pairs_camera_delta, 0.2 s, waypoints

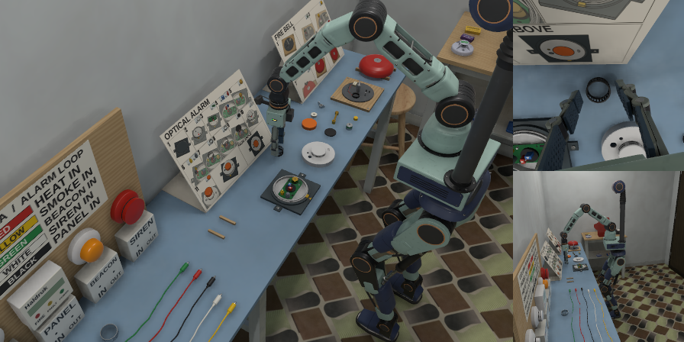R 77 -96 1780, 1 70 71, 32 -68 66, 58. Base. Camera 2046, -1 -70 -71

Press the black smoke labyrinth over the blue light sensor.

position x=+1 y=+6 z=+6 rotation rx=+0.2 ry=+0.3 rz=+0.5 | base forward=+0 left=+0 turn_left=+0.0
